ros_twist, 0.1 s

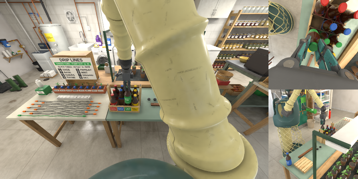R 678 -243 1073, 1 0 -100, 88 -47 1, 26. Base. Camera 128 -38 1515, 70 -34 -62, -44 -90 0

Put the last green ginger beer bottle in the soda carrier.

twist: {linear: {x: -0.001, y: 0.002, z: -0.118}, angular: {x: 0.00, y: 0.00, z: 0.00}}
gripper: {position: 0.000}
cmd_vel: {linear: {x: 0.000, y: 0.000}, angular: {z: 0.00}}
